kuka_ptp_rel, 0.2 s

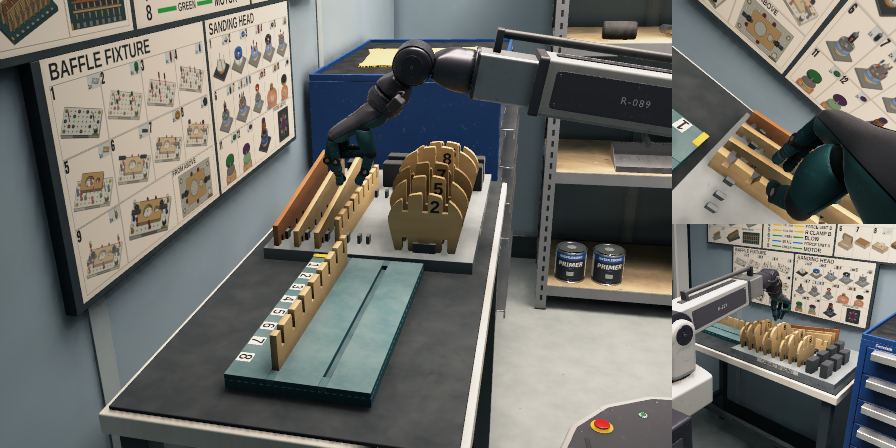R joints 1 99 75 -2 -62 5, 710 -7 134, 0 1 -100, 100 -10 0, 18, tips 15 31 122, 24 64 123, 6 64 122, -8 31 78, -18 32 71. Torso joints 480. Base. Camera 536 1203 518, 15 -92 -36, -99 -15 -4

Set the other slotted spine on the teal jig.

PTP_REL {A1 4.01, A2 0.02, A3 2.4, A4 2.73, A5 -0.12, A6 -4.52}
GRIP(18.4)
